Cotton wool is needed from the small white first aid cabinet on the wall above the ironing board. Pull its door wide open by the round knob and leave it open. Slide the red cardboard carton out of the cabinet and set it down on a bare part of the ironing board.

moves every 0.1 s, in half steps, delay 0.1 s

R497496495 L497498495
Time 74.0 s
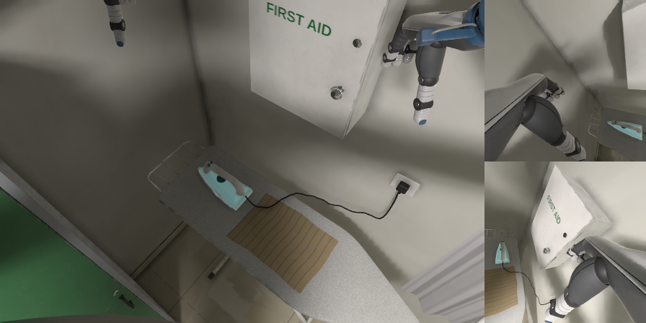C555 R579618377500600500490500600136t521485675i530648677m506649678r482650673l460647646e626605255 L432603423500600500509500400136t521515675i530352677m506351678r482350673l460353646e338566334

Ri499500500m500497500
Ri497500500m500473498r500485502l500497502
Ri494500500m501438479r501441491l502469509
R497498496i493500499m502425446r502417458l509424494
Rm503448440r503433425l510416454
Rm502480460r502472437l506449436
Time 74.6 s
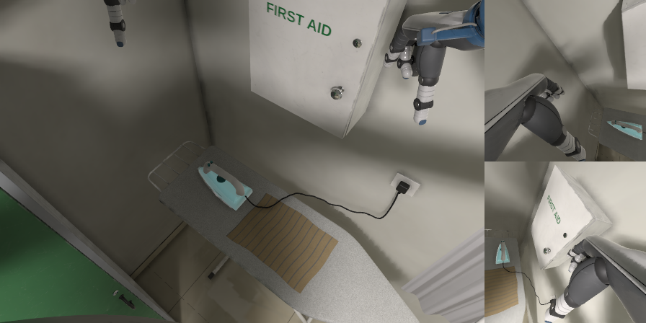C555 R579618377500600500491500600108t521484675i524647677m507582651r483585658l464605654e626605255 L432604423500600500509500400136t521515675i530352677m506351678r482350673l460353646e338566334

Rr501496469l501488453
Rm500499491r501500493l500502480
Ri500501500r500500497l501502492
R502502498504506499500t500503501i500498500r500500498 L499486496
R508508500510516498500t500507501i500494500 L501468496498498502500
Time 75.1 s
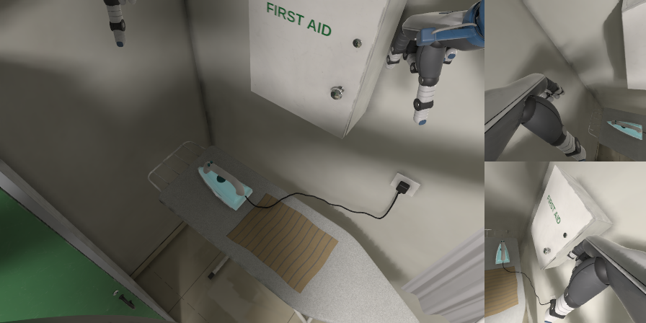C555 R579618377500600500490500600097t521484675i522643678m509562607r486557595l469555586e626605255 L432603423500600500509500400136t521515675i530352677m506351678r482350673l460353646e338566334

R515518501516526497500t500510501i500492500 L507446495497496505500
R519524502521534494500t500510501i500491500 L511432494495494507500
R520530500527540491500t500510500i500491500 L513422493496492509500
R520530500530542488500t500510500i500490500 L513416493496492509500e561442508
R516528497532544485500t500510500i500490500 L513416493496494509500e562440506
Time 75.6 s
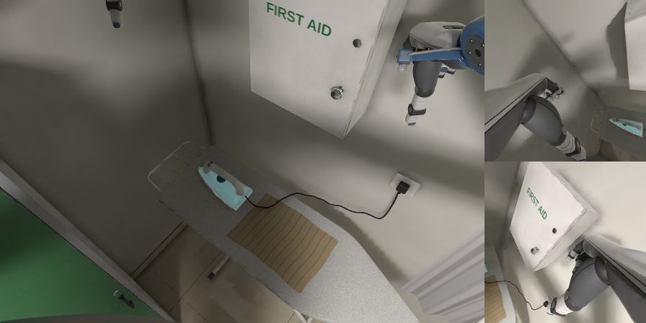C555 R583623380505599514514485598076t522498677i522630678m509562606r486557594l470556585e623617251 L434591423496600496513497401136t521515675i530352677m506351678r482350673l460353646e346558335

R509524494531542483500t500510500i500490500 L511418494496494509500e566442505
R498520492533542481500t500511500i500490500 L509418496496494509500
R491518494534540477500t500510500i500489500 L507418496496492509500
R476514495534536475500t500510500i500489500 L509418496496492509500
R467508497534532475500t500510500i500495500 L511422496498494509500e572446494
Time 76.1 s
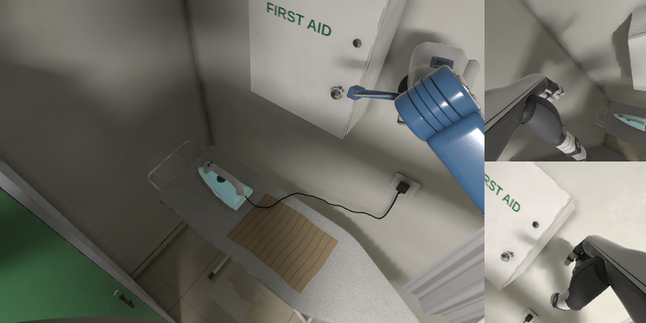C555 R587629380526589536543456578051t522515677i522613678m509562606r486557594l470556585e618629247 L437570422489599491520493402136t521515675i530352677m506351678r482350673l460353646e359543335

R457504500534530475500t500502500i499500500e468550562 L511426496497494507500e568434484
R448500504531526473500t500504499i500492499m500500498r500501499l500500499e445582572 L509428494497494507500e570434482
R434498507531520473500t499500500i500498500m500501500r500501500l501500500 L507430493497494507500e572446483
R420492516535516471500t500503500i500499500l500500501 L507430493498496509500
R409492522539512470500t500507499i500495499m501500500r500500499l500500499 L507430495497496507500
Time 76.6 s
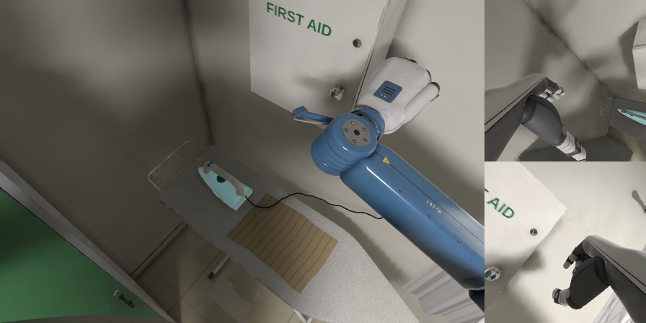C555 R579629382554568550547427549037t521524676i522604678m509562605r486557593l470556584e610642260 L440552422484598486526490404136t521515675i530352677m506351678r482350673l460353646e374528332

R400490532541504469500t500501500i499500500m500500501r500499500l500499500e422572567 L507436495499496504500
R400490541543498469500t500501500i500502500l501500500e431556555 L505448493e562472485
R411490546545490469500r500500501e451536540 L502466491e540480488
R426494546545482471500e471518526 L498484492502500502500
R451496538540478476500e496498511
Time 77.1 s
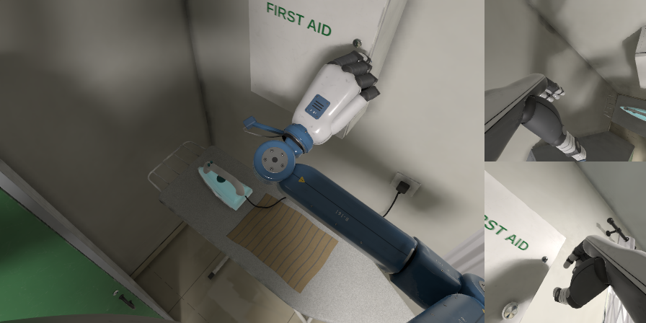C555 R557625392569531565527405517036t521527676i522606678m509562606r486557594l470555585e592659274 L442538422481597483529489405136t521515675i530352677m506351678r482350673l460353646e387519328

R474500532535476481500m500500499 L499500494
R495500524526478487500
R503504516518480490500
R504498507511488496500
hold
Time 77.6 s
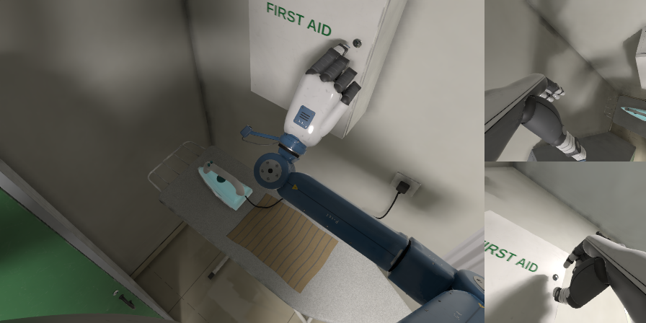C555 R550623401560501580511401493036t522527676i522606678m509562605r486557594l470556585e593656275 L443538422481597484529490405136t521515675i530352677m506351678r482350673l460353646e388519327

R495496495500498500500
hold
hold
hold
hold
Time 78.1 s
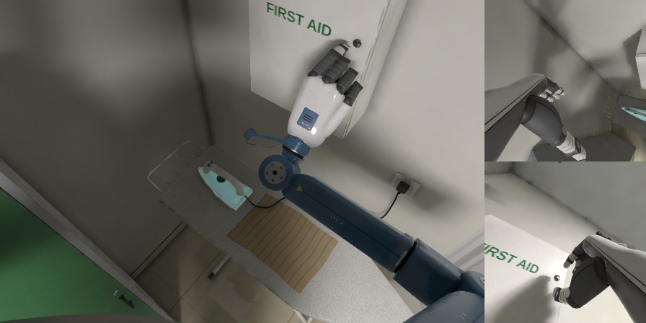C555 R550623401557499582511401492036t522527676i522606678m509562605r486557594l470556585e594656274 L442538422481597484529490405136t521515675i530352677m506351678r482350673l460353646e387519327

R499494496 L496498493
R497494495 L496496489
hold
hold
hold
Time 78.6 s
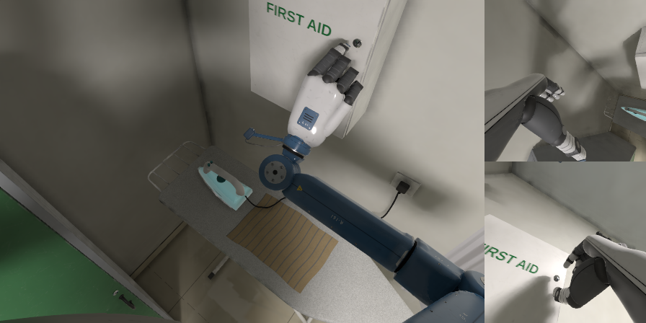C555 R550623401557499582511401492036t522527676i522606678m509562605r486557594l470556585e595656274 L442538421480597484529490405136t521515675i530352677m506351678r482350673l460353646e387519327

hold
R497496496
R497502496e498508509 L497504496e521512502
R497514496e498518509 L497516495e521524502
R497530496e495536507 L497532495e519540502
